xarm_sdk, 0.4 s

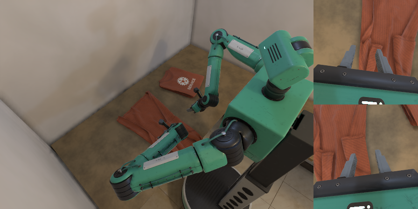R 424 -64 213, 56 1 -83, 2 -100 0, 43. L 422 219 219, 56 0 -83, 0 -100 0, 46. Base. Camera 28 641 1242, 45 -44 -78, -73 -69 -3
right.set_servo_cartesian([423.8, -63.7, 212.9, 179.7, -34.0, 1.1])
right.set_gripper_position(333)
left.set_servo_cartesian([422.5, 218.5, 219.1, -179.9, -34.2, 0.2])
left.set_gripper_position(358)
base.move(0.0, 0.0, 0.0)

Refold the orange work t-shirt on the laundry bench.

right.set_servo_cartesian([480.0, -73.2, 261.6, 179.6, -35.8, 1.2])
left.set_servo_cartesian([476.8, 225.4, 268.2, -180.1, -36.1, 0.3])
left.set_gripper_position(337)
base.move(-0.1, 0.2, 0.0)
